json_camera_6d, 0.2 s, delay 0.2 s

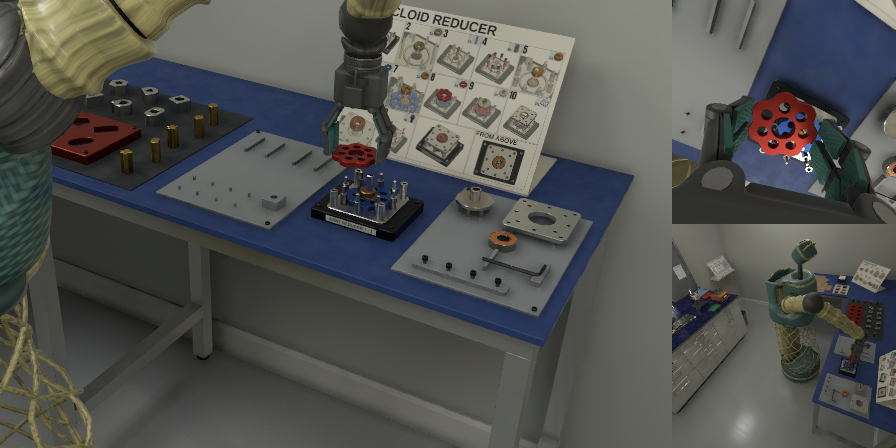R 36 -131 1481, -5 86 50, 95 20 -25, 80. Base. Camera 722, 5 -87 -50
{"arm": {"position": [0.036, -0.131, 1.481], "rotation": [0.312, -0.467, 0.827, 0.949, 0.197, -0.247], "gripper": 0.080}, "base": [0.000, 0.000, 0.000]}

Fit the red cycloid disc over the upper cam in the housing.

{"arm": {"position": [0.058, -0.092, 1.456], "rotation": [0.477, -0.423, 0.770, 0.877, 0.276, -0.392], "gripper": 0.071}, "base": [0.000, 0.000, 0.000]}
